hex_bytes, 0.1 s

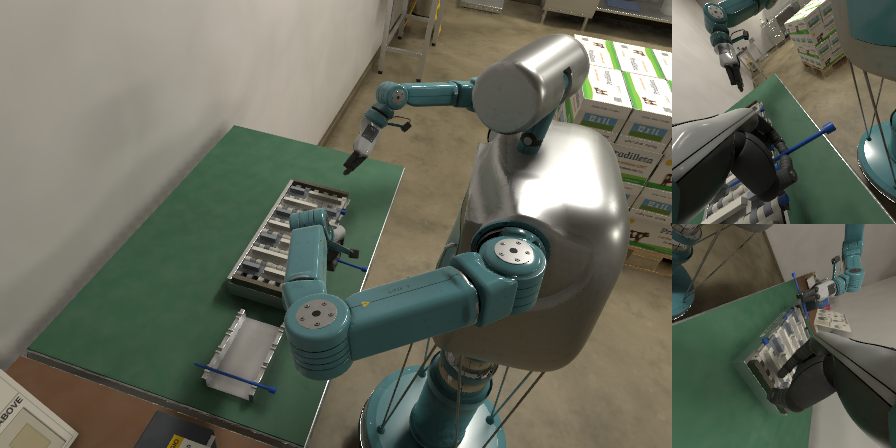R 102 787 1099, -40 91 12, -30 0 -96, 11, tips 16 29 124, 15 65 126, 6 44 74. L 67 822 768, 11 99 -3, -24 0 -97, 0, tips 17 -36 106, 20 -51 107, 6 -44 63. Base. Camera 911, 6 67 74, 100 -8 0

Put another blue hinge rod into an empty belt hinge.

800800800800800800E2E8008008008008008008008008008937228337FB8057EBFFF800800800800800800800800800800800800
